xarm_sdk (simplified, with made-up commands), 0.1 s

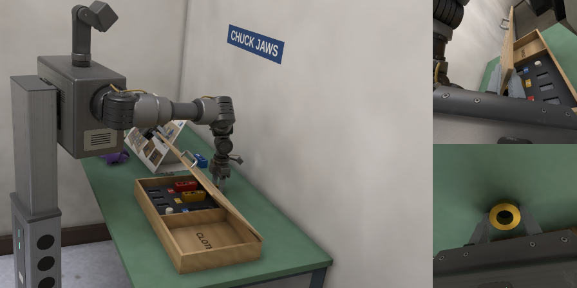R 602 -161 20, 0 0 -100, -22 -98 0, 53. L 364 -72 254, -3 -98 -18, -66 16 -74, 14. Base. Camera -556 -1457 880, 61 71 -35, 78 -62 12
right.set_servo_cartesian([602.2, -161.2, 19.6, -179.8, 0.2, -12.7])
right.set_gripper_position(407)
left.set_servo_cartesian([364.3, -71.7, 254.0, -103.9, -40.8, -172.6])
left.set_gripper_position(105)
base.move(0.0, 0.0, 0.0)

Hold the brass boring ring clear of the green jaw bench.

right.set_servo_cartesian([602.4, -161.1, 25.4, -179.8, 0.2, -12.7])
right.set_gripper_position(330)
left.set_servo_cartesian([364.8, -71.7, 254.3, -103.8, -40.8, -172.6])
left.set_gripper_position(101)
